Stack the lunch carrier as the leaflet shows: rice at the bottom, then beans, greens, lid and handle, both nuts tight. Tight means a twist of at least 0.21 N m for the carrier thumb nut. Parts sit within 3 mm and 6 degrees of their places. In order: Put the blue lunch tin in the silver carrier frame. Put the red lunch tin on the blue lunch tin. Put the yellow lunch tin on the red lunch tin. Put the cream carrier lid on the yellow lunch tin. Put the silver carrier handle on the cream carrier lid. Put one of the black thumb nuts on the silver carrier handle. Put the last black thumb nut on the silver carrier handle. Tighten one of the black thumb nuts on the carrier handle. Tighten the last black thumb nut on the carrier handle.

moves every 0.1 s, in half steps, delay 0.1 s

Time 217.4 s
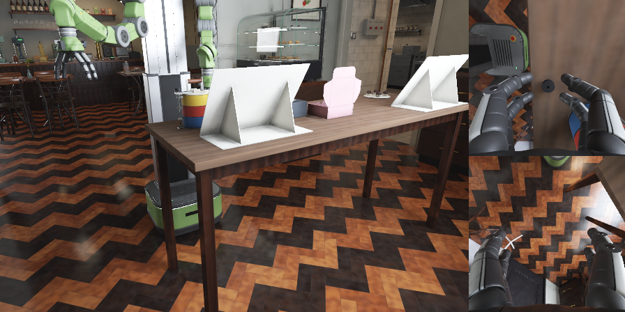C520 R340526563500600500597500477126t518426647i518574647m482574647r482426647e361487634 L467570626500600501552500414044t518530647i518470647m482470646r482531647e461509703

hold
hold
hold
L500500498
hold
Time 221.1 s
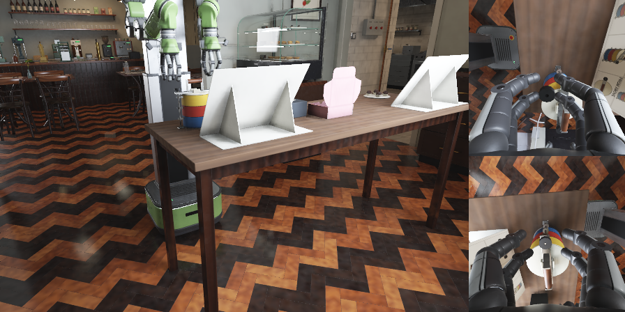C520 R435530570499600501452499588054t518462647i518532647m482532647r482468647e397480636 L475527603500600501551501414022t518519646i518481646m482480647r482521647e465488679

R503508503498496498500t500512498i500479495m500479495r500521495 L513510458r500494498
R499502504498498498500t500504500i500499500m500499500r500501500 L505512485r500494499
Rt500509498i500493498m500493498r500507498 L503506497
Rt500499501i500510502m500510502r500490502 L502502502m500506498
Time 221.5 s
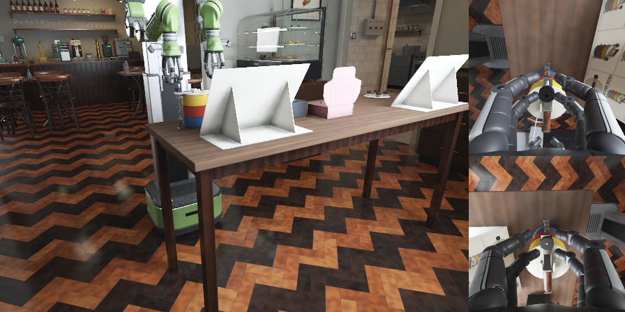C520 R436532570500600500449500586035t518472646i518522645m482523645r482477645e397482636 L477529595500600501551501414022t518519646i518481646m482480647r482521647e467485669

L502500500r500493498
hold
hold
Lm500507498
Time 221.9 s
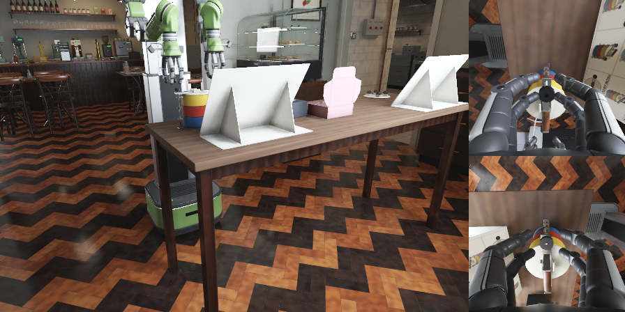C520 R436532570500600500449500586042t518470647i518529646m482529646r482471646e397482636 L478529594500600500551500414022t518519646i518481646m482480647r482521647e467485669

Lr500492497
hold
R501498504
R501498504 L499498504m500508498r500492498
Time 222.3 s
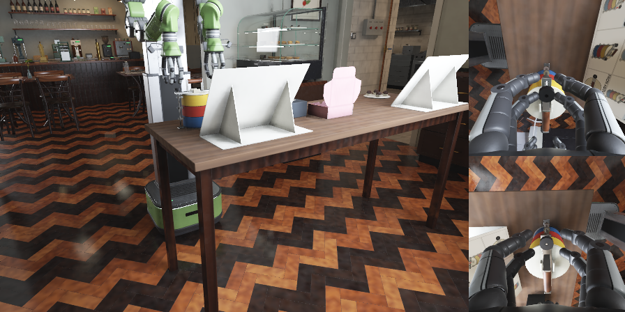C520 R436532570500600500449500586043t518470647i518529646m482529646r482471646e397482636 L478529594500600500551500414022t518519646i518481646m482480647r482520647e467485669

R501496506
hold
L499498504r500491498
hold
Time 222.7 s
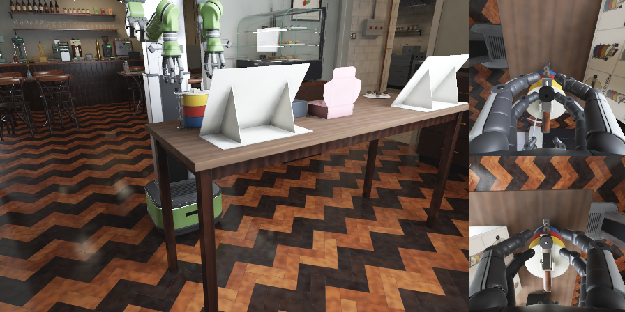C520 R436532570500600500449500586043t518470647i518529646m482529646r482471646e397482636 L477529594500600500551500414022t518519646i518481646m482480647r482520647e467485669

Lm500509497r500491497
Lm500507498r500492497
R500502502 L500502502i500501500m500504499r500495499
R500506500 L498506500t500492497i500512496m500515495r500485495
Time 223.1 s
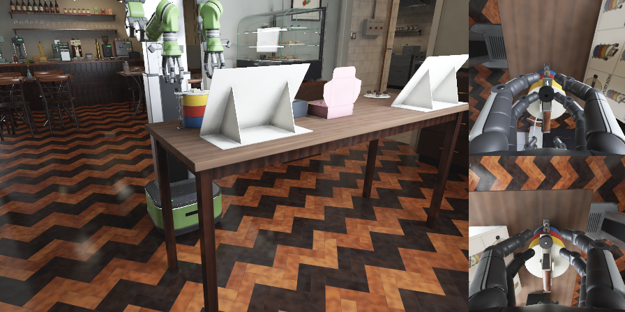C520 R436532570500600500449500586043t518470647i518529646m482529646r482471646e397482636 L477529595500600500551500414022t518519646i518481646m482479647r482520647e467485669

R498510500 L498508500t500482492i500526488m500529487r500471487
R498510500 L498508502t500474487i500536479m500541476r500459476
R498510502 L501508504t500482490i500526484m500540477
R498510500 L501508504t500487493i500518489m500537480r500463479
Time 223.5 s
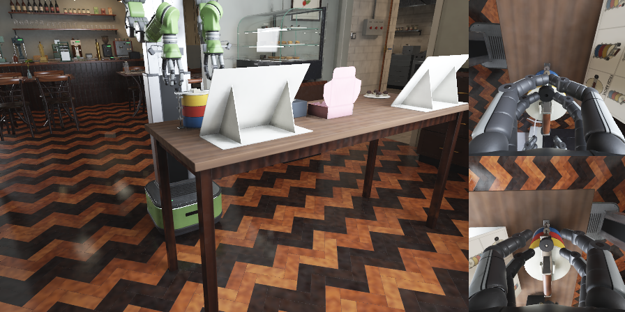C520 R436535570500600500449500586043t518470647i518529646m482529646r482471646e397483636 L477531594500600500551500414000t518507642i518497640m482495641r482504641e467486669

R498510502 L501508504t500489495i500514493m500517492r500482491
R500510502 L499508504t500509504i500489506m500491505r500509505
R500510502 L498508502t500508504i500488506m500490505r500511505
R500510502 L498508502t500507504i500489505m500492504
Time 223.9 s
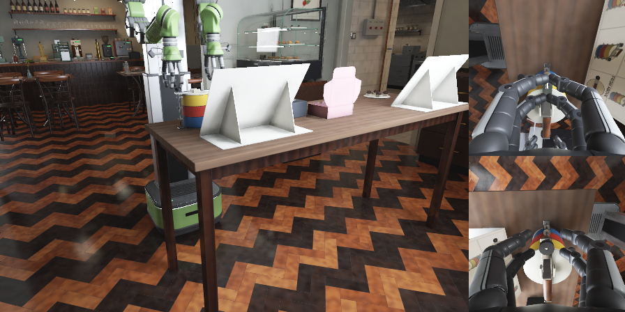C520 R436537570500600500449500586043t518470647i518529646m482529646r482471646e397484636 L477533595500600500551500414001t518511644i518494643m482492643r482507644e467487669

R498510502t500503500i500498500m500498500r500502500 L500508502r500505502
R499512504t500506498i500492498m500492498r500508498 L501508504
R499510504t500502500i500498500m500498500r500502500 L501508504
R500506502 L499508504
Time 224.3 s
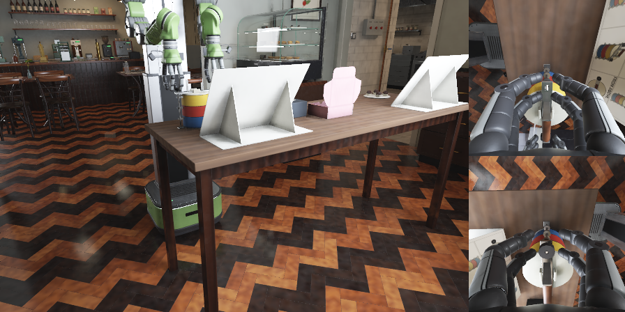C520 R436540570500600500449500586034t518475646i518525646m482525646r482475646e397485636 L477535594500600500551500414014t518515647i518485646m482486646r482515647e467488670

R500500502 L498510502
L500510502
L500508502
L501508504
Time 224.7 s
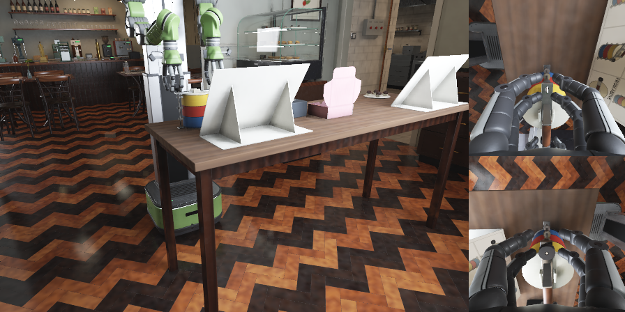C520 R436540570500600500449500586038t518473647i518527646m482527646r482473646e397485636 L477537594500600500551500414014t518515647i518485646m482486646r482515647e467489670

L499508504
L499510504
L500508502
L500504502
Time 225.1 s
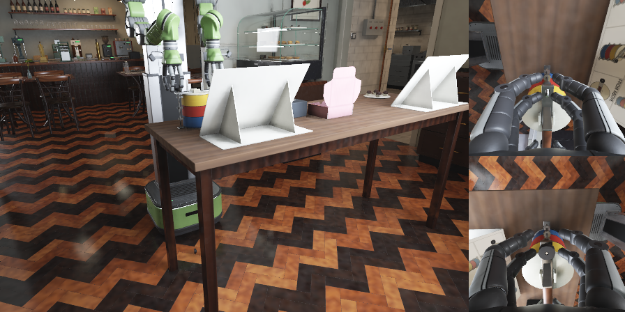C520 R436540570500600500449500586038t518473647i518527646m482527646r482473646e397486636 L477540594500600500551500414014t518515647i518485646m482486646r482515647e467490670

hold
hold
hold
hold
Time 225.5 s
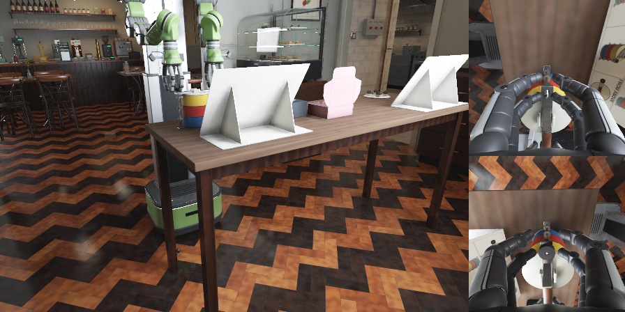C520 R436540570500600500449500586038t518473647i518527646m482527646r482473646e397486636 L477540594500600500551500414014t518515647i518485646m482486646r482515647e467490670

hold
R498498502
hold
hold
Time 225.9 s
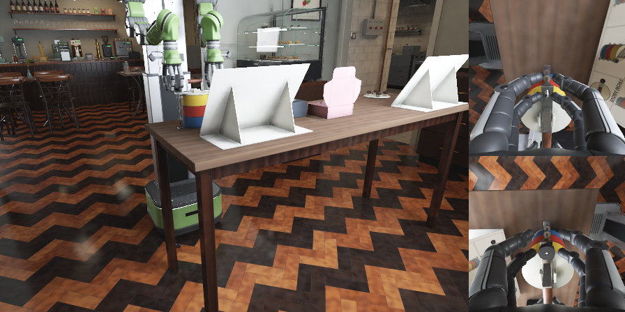C520 R436540570500600500449500586038t518473647i518527646m482527646r482473646e397485636 L477540594500600500551500414014t518515647i518485646m482486646r482515647e467490670

hold
hold
hold
hold
